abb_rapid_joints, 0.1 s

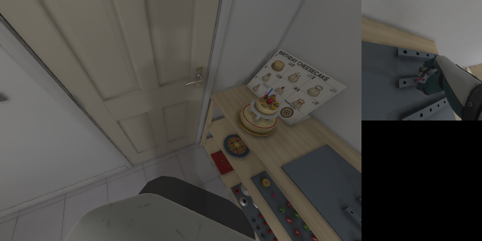R joints 15 47 59 11 -66 68, 378 -714 63, 0 0 -100, 15 -99 0, 15, tips 15 32 125, 24 62 125, 6 62 125, -10 40 66, -21 39 60. Torso joints 462. Base. Camera 59 20 696, 55 22 -80, 37 -93 0
MoveAbsJ [15.0,47.2,58.5,11.0,-66.0,68.4], vmax, fine, tool0;
g_MoveTo 15.4;
Set_thumb [15.3,31.7,124.8];
Set_index [24.0,62.1,125.0];
Set_middle [6.1,62.1,124.9];
Set_ring [-9.8,40.4,66.0];
Set_little [-21.4,38.7,59.6];
Set_torso [462.4];
Set_base [0.0,0.0,0.0];

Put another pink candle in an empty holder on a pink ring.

MoveAbsJ [14.9,47.2,58.6,11.0,-66.1,68.5], vmax, fine, tool0;
g_MoveTo 5.5;
Set_thumb [15.3,37.6,123.8];
Set_index [24.0,58.2,125.0];
Set_middle [6.1,58.1,124.9];
Set_ring [-9.8,40.5,65.4];
Set_little [-21.2,38.6,59.5];
